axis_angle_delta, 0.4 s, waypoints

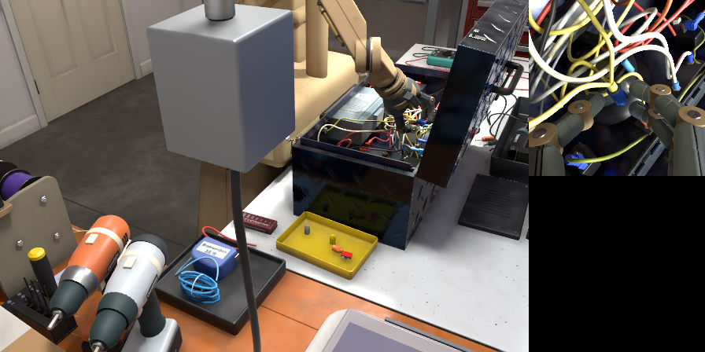R 19 425 143, -54 35 -77, -68 35 64, 19, tips 0 -17 122, 10 16 123, -10 16 123. Camera 991 668 647, -70 -46 -54, -52 85 -5

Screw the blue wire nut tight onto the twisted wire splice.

position: 0.2 0.1 -0.2; rotation: 0.02 1.00 0.02 27.0; gripper: 1.8; index: 0.0 0.1 0.0; middle: 0.0 0.0 0.0
